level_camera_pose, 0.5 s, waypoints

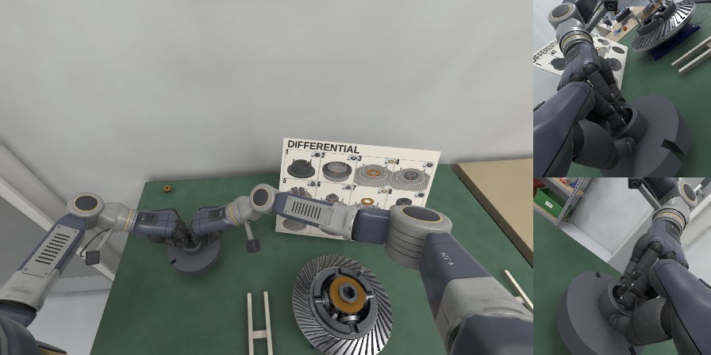R -176 614 314, -36 93 -3, -93 -36 -8, 0, tips 16 38 124, 16 53 125, 6 43 65, -10 41 58, -22 40 52. L -225 613 311, 36 93 3, -93 36 -8, 0, tips 16 -38 124, 17 -53 125, 7 -44 64, -10 -40 57, -21 -40 52. Base. Camera 703, 0 74 67, 100 0 0
R456653329464593497407464492000t500500500i500500500m500500500r500500500l500500500 L444653328536593503407536492000t500500500i500500500m500500500r500500500l500500500 B500500500

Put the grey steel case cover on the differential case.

R463632326463593497408463491000t504535481i507467479m500501499r500501499l500501499 L452631325537593503408537492000t504466482i507533480r500497498l500499499
